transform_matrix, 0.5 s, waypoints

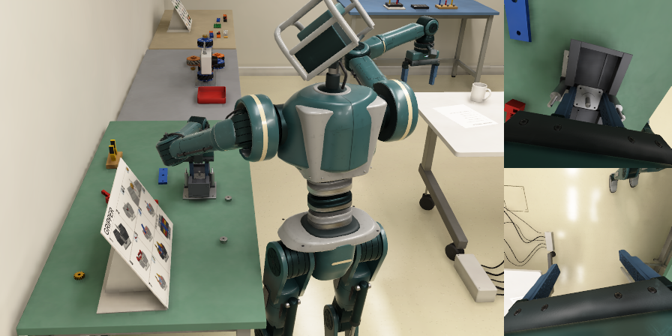R 390 -546 396, 0 0 -100, 0 100 0, 110. L 531 256 64, 0 0 -100, -28 -96 0, 42. Base. Camera -1226 674 1046, 83 -30 -46, -33 -94 1
right matrix: -1.000 0.000 0.000 0.390 0.000 1.000 0.000 -0.546 0.000 0.000 -1.000 0.396; gripper: 0.110
left matrix: 0.961 -0.277 -0.002 0.531 -0.277 -0.961 0.002 0.256 -0.003 -0.001 -1.000 0.064; gripper: 0.042
base: 0.000 0.000 0.000

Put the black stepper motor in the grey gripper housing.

left matrix: 0.961 -0.275 -0.001 0.532 -0.275 -0.961 0.001 0.255 -0.001 -0.001 -1.000 0.064; gripper: 0.057
